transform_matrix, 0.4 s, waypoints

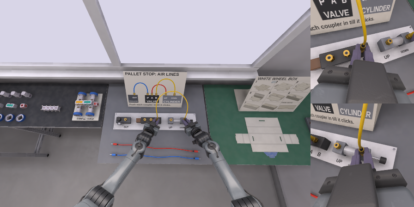R 455 -209 76, 71 33 -63, 42 -91 0, 13. L 456 -8 78, 70 -34 -62, -44 -90 0, 13. Base. Head 0 69. Camera 216 0 1021, 36 0 -93, 0 -100 0
right matrix: 0.571 0.419 0.706 0.455 0.261 -0.908 0.328 -0.209 0.779 -0.003 -0.627 0.076; gripper: 0.013
left matrix: 0.560 -0.436 0.705 0.456 -0.268 -0.900 -0.344 -0.008 0.784 0.003 -0.621 0.078; gripper: 0.013
base: 0.000 0.000 0.000
head: 0.001 1.200

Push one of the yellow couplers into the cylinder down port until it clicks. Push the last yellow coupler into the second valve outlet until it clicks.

right matrix: 0.589 0.416 0.693 0.454 0.267 -0.909 0.319 -0.208 0.763 -0.003 -0.647 0.078; gripper: 0.000
left matrix: 0.579 -0.435 0.689 0.455 -0.278 -0.900 -0.335 -0.009 0.766 0.002 -0.642 0.080; gripper: 0.000
head: -0.001 1.199
